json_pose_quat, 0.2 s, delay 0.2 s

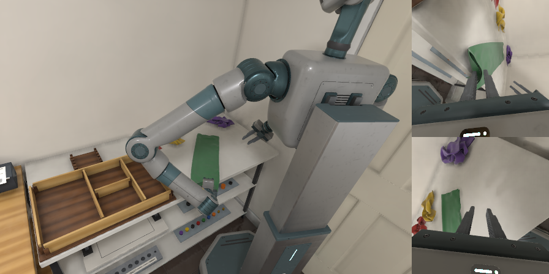R 494 -28 79, 47 33 -82, -43 -72 -54, 34. L 206 290 25, 85 -23 -47, 45 -12 88, 19. Base. Camera -566 563 855, 79 -24 -56, -21 -97 12
{"right": {"position": [0.494, -0.028, 0.079], "rotation": [0.239, -0.909, 0.287, -0.184], "gripper": 0.034}, "left": {"position": [0.206, 0.290, 0.025], "rotation": [0.410, 0.680, 0.521, 0.313], "gripper": 0.019}, "base": [0.000, 0.000, 0.000]}

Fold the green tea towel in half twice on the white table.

{"left": {"position": [0.202, 0.292, 0.018], "rotation": [0.411, 0.680, 0.521, 0.312], "gripper": 0.007}}
